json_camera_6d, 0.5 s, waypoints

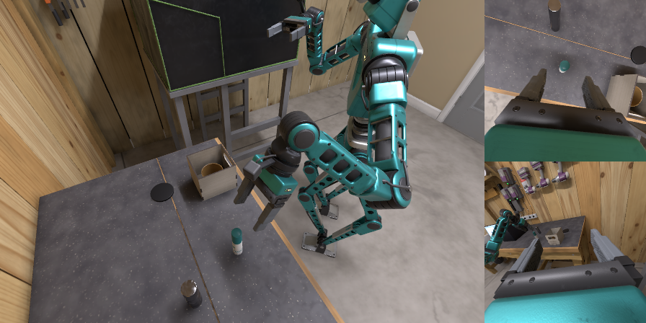R 141 -463 885, -70 56 -43, -70 -44 57, 94. L 18 111 537, -41 80 44, -53 -60 60, 70. Camera 612, -2 -69 -72
{"right": {"position": [0.141, -0.463, 0.885], "rotation": [-0.132, -0.701, -0.701, -0.697, -0.437, 0.568], "gripper": 0.094}, "left": {"position": [0.018, 0.111, 0.537], "rotation": [-0.744, -0.012, -0.669, -0.527, -0.605, 0.597], "gripper": 0.070}}

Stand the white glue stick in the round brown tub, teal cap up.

{"right": {"position": [0.141, -0.463, 0.885], "rotation": [-0.132, -0.701, -0.701, -0.697, -0.437, 0.568], "gripper": 0.094}, "left": {"position": [-0.012, 0.168, 0.565], "rotation": [-0.743, -0.013, -0.669, -0.527, -0.605, 0.597], "gripper": 0.049}}
